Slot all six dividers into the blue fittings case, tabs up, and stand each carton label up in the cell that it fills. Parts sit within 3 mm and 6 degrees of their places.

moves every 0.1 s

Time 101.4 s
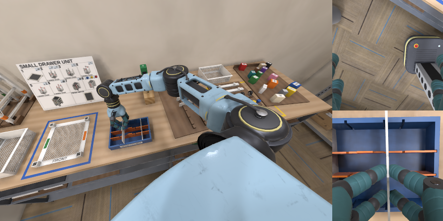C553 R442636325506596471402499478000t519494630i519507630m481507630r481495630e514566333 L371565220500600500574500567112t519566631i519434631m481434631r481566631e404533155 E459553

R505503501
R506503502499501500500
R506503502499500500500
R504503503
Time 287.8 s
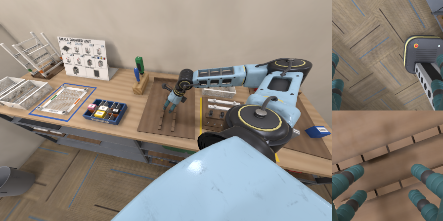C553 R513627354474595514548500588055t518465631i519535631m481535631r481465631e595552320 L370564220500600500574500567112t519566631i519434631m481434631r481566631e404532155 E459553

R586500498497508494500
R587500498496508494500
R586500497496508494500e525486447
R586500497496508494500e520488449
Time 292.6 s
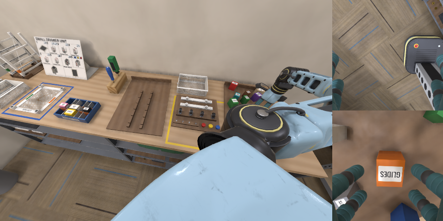C553 R640628353500600500579500561055t518465631i519535631m481535631r481465631e612547286 L370564220500600500574500567112t519566631i519434631m481434631r481566631e403532156 E459553

R505521497500505500500
R505527497500504500500
R503527498
R502521499
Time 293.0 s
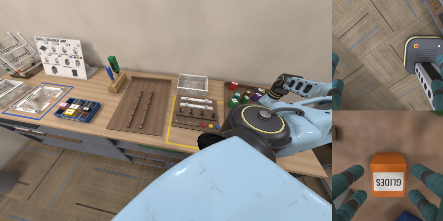C553 R641637352500600500582500557055t518465631i519535631m481535631r481465631e611550289 L370564220500600500574500567112t519566631i519434631m481434631r481566631e403532155 E459553

R501512499
hold
hold
hold
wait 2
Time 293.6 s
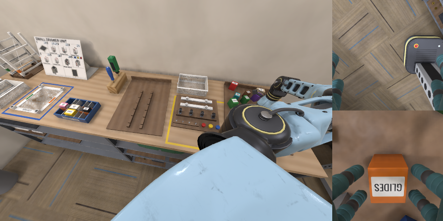C553 R641639352500600500582500557055t518465631i519535631m481535631r481465631e611551290 L370564220500600500574500567112t519566631i519434631m481434631r481566631e403532155 E459553

R499500499
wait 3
Rt500505500i500495500m500495500r500505500
hold
Ri500495500m500495500r500505500
Rt500505500i500495500m500495500r500505500
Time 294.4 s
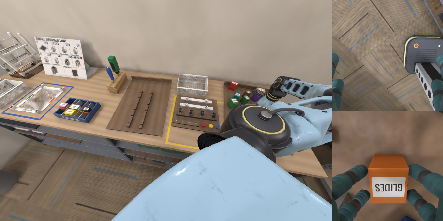C553 R641639352500600500582500557045t518470631i519531631m481531631r481470631e611551290 L370564220500600500574500567112t519566631i519434631m481434631r481566631e403532155 E459553

Ri500495500m500495500r500505500
Rt500504500i500495500m500495500r500505500
Rt500502500
Rt500508498i500486497m500487497r500513497
Rt500514496i500477493m500477493r500522493
Rt500516495i500474491m500474491r500525491
Rm500475492r500524492
hold
R499492500
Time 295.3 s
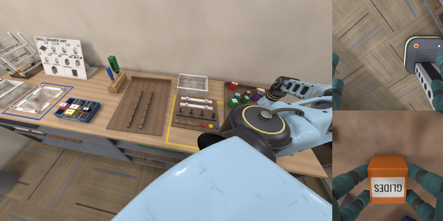C553 R641639352500600500582500557039t518473630i519528631m481528631r481473631e611551290 L370564220500600500574500567112t519566631i519434631m481434631r481566631e403532155 E459553

R499481500
R493464500
R483449500e502477480
R465445500e501473476
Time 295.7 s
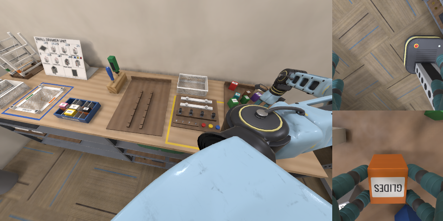C553 R638627352500600500582500557039t518473630i519528631m481528631r481473631e611546286 L370564220500600500574500567112t519566631i519434631m481434631r481566631e403532155 E459553

R445454502e500476479
R430469503
R421484504
R417494504
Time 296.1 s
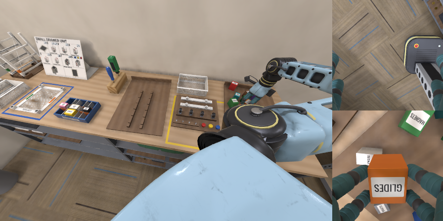C553 R615617353501600500582499557039t518473630i519528631m481528631r481473631e611538281 L370564220500600500574500567112t519566631i519434631m481434631r481566631e404532156 E459553

R415498504e498495509
R415500503e498499515
R415500503e497502522
R415500503e495504530
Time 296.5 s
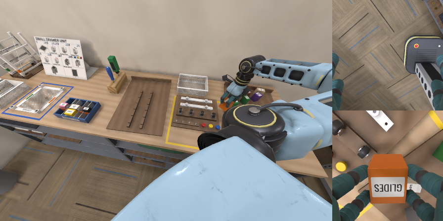C553 R587617355501600500582499557039t518473630i519528631m481528631r481473631e611537285 L370564220500600500574500567112t519566631i519434631m481434631r481566631e404532156 E459553

R415499503e493508536
R415499503
R416500503
R416500503
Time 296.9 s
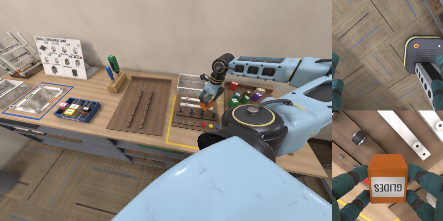C553 R558617356501600500582499557039t518473630i519528631m481528631r481473631e607540299 L370564220500600500574500567112t519566631i519434631m481434631r481566631e404532155 E459553

R416500503
R416499503
R416499503
R418499503
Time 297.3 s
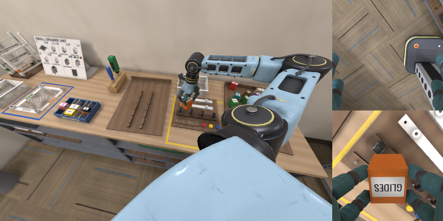C553 R530617357501600500582499557039t518473630i519528631m481528631r481473631e597548318 L370564220500600500574500567112t519566631i519434631m481434631r481566631e404532155 E459553

R420499503
R429499502e448523540
R445500501
R464499501
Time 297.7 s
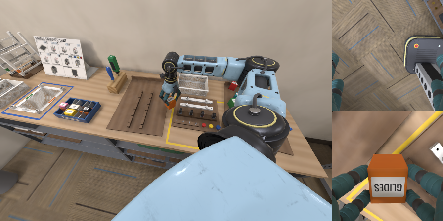C553 R507617358501600499582500557039t518473630i519528631m481528631r481473631e580557332 L370565220500600500574500567112t519566631i519434631m481434631r481566631e404532155 E459553

hold
R494499500
hold
hold
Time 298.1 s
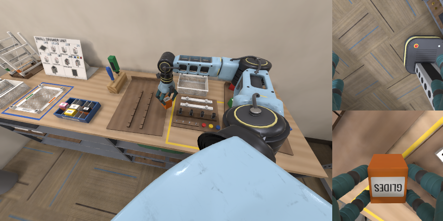C553 R504617358500600500582500557039t518473630i519528631m481528631r481473631e576558334 L370564220500600500574500567112t519566631i519434631m481434631r481566631e404532155 E459553

hold
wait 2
R502499499
hold
hold
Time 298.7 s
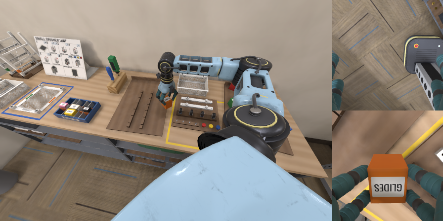C553 R504617358500600500582500557039t518473630i519528631m481528631r481473631e577558334 L370564220500600500574500567112t519566631i519434631m481434631r481566631e404532155 E459553

hold
hold
B503503500
B509508500
B516513500
